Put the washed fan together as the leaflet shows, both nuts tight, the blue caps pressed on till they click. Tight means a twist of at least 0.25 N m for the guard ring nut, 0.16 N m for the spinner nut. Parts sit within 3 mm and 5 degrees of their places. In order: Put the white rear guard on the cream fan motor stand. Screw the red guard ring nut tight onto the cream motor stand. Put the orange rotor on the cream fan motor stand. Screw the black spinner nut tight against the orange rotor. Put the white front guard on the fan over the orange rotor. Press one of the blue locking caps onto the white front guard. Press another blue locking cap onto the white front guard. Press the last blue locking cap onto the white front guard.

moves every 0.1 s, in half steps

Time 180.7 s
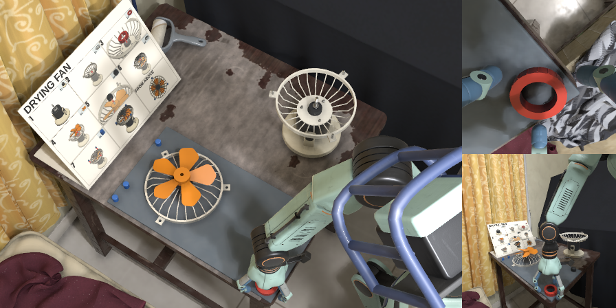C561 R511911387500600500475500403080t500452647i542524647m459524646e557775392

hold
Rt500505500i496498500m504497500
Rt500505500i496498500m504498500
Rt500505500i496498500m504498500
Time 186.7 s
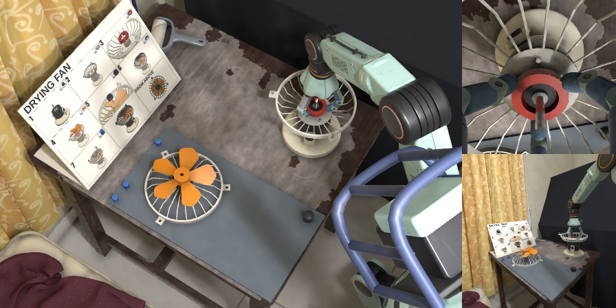C561 R543882496500600500525500403049t500469646i529516646m471516646e576779426

hold
R500502500
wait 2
R500502500500524500500
R500502500500566500500m516491494
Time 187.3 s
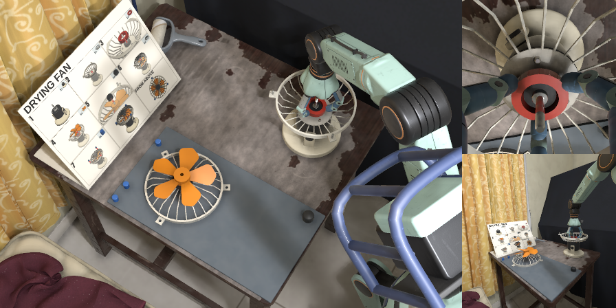C561 R543882495500600500518500402049t500469646i529516646m471516646e576779426

R500502500500594500500
R500502500500602500500
R500502500500604500500
R500502500500604500500
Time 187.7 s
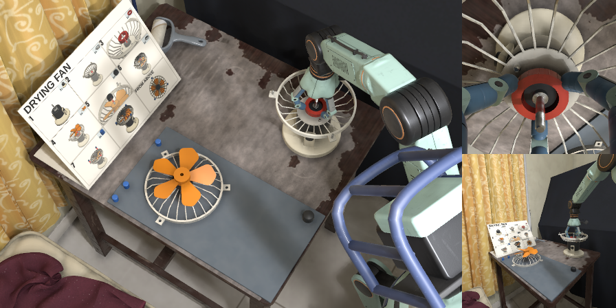C561 R543882495500600500447500415049t500469646i529516646m472517646e576779425

R498502501498604501500
R498502501498604501500
R498502501500604500500i483493495m515490494
R498502501500604500500
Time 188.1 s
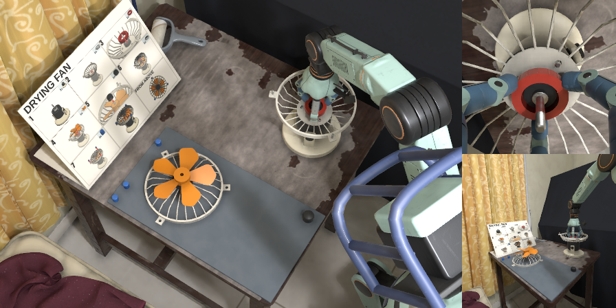C561 R543882495500600500402500478049t500469646i529515646m472517646e576779426

R498502501500604500500
R499502502500604500500
R499500502500604500500
R499500502500604500500
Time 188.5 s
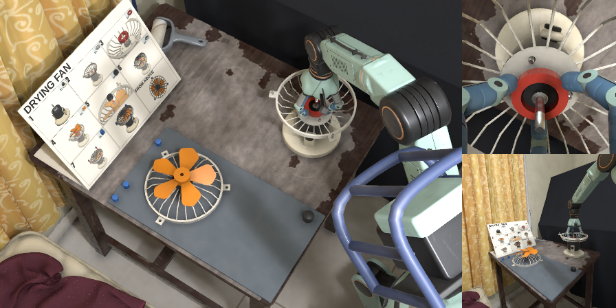C561 R543882495500600500416500554049t500468646i529515646m472516646e576779426

R501502502501604502500
R501500502501604502500
R501500502500602500500
R501500502500604500500
